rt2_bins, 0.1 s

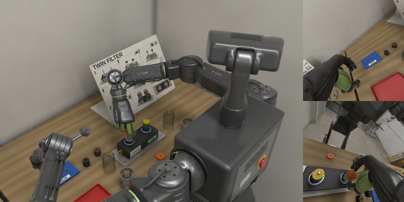R 463 -32 941, 0 1 -100, -89 45 0, 42, tips 14 19 124, 24 75 125, 7 75 126, -10 41 62, -21 39 57. L 444 317 1023, 0 0 -100, -100 1 0, 35, tips 15 -22 124, 24 -72 125, 7 -72 126, -10 -40 66, -21 -39 60. Base. Camera -261 610 1862, 53 -57 -62, -73 -68 1

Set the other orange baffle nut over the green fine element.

0 128 128 128 128 128 166 145 128 128 128 128 128 128 128 128 128 128 128 129 128 128 128 128 128 128 128 128 128 160 128 128 128 128 128 128 128 128 128 128 128 128 128 128 128 128 128 128
